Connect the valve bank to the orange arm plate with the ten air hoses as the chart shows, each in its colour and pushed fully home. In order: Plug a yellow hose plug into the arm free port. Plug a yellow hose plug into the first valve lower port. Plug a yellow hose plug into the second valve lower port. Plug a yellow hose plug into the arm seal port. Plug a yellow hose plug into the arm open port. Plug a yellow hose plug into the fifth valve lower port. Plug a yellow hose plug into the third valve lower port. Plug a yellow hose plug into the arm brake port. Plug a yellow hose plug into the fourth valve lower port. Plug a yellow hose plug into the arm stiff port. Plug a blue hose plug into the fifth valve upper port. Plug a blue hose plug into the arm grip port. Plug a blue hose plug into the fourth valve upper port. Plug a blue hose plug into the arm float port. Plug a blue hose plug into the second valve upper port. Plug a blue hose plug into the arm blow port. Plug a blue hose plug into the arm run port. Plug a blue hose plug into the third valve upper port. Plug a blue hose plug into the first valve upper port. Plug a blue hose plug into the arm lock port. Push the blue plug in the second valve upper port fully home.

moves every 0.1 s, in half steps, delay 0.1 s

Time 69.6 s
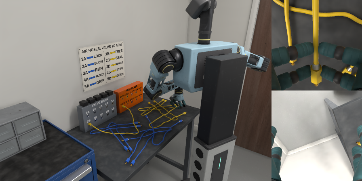C522 R638627608500600499411500454112t519434631i519566631m481566631r481434631e698579561 L573670585500600501438499578002t519508609i519490608m481487608r481512607e521610529

hold
hold
hold
hold
L486492506500494500500
L468484514500486500500
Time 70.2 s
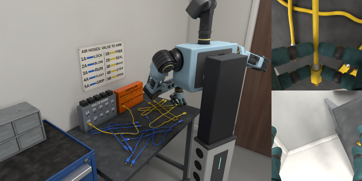C522 R638627608500600499411500454112t519434631i519566631m481566631r481434631e698579561 L573668585500600501438499578002t519508609i519490608m481487608r481512607e521610529

L436472529500472500500
L411462541500460500500
L389452550500452500500
L379446552500446500500
L371444548500442500500
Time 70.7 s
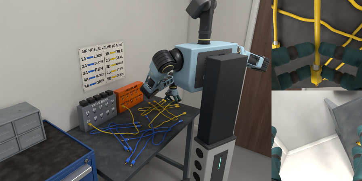C522 R638627608500600499411500454112t519434631i519566631m481566631r481434631e698579561 L559662592500600501422500562002t519508609i519490608m481487608r481512607e513607529

L367448540500440500500
L360454530500438500500e454488489
L356460520500438502500
L354466506500436502500
L354472494500434502500
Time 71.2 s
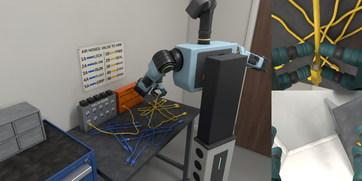C522 R638627608500600499411500454112t519434631i519566631m481566631r481434631e698579561 L531652599501600501403500525002t519508609i519490608m481487608r481512607e503604527

L358482480502432502500
L362490466502430502500
L367494452500430502500
L371496440500428502500
L377498424500428502500
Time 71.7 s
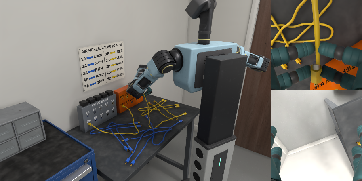C522 R638627608500600499411500454112t519434631i519566631m481566631r481434631e698579561 L503649594500600501403500478002t519508609i519490608m481487608r481512607e493605517

L385500412500430502500
L393498401500432500500
L397498395500436500500
L400498391500446500500
L402500387500460502500
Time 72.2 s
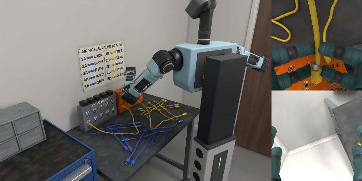C522 R638627608500600499411500454112t519434631i519566631m481566631r481434631e698579561 L479649574499600502426501433002t519508609i519490608m481487608r481512607e486605497

L404500385498474502500e475482396
L406502381498484502500e479474396
L406504381e481468398
L406510379
L408518381500498502500
